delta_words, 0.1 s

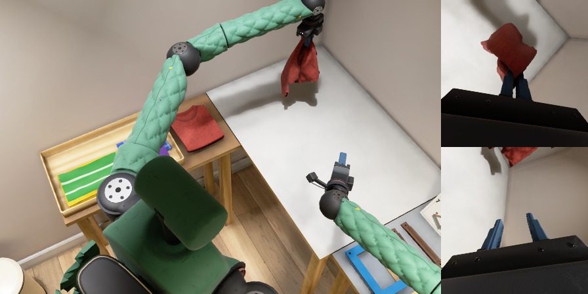R 347 1290 832, 28 32 90, 10 -95 31, 48. L 299 1275 1389, 6 99 12, 65 -13 75, 7. Base. Camera 1620, -3 82 57, 100 4 0

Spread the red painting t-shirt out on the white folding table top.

R left 3 up 3 tipaway 1 open 5 L right 5 up 30 near 22 tipnear 1 cw 2 close 3 B500500500
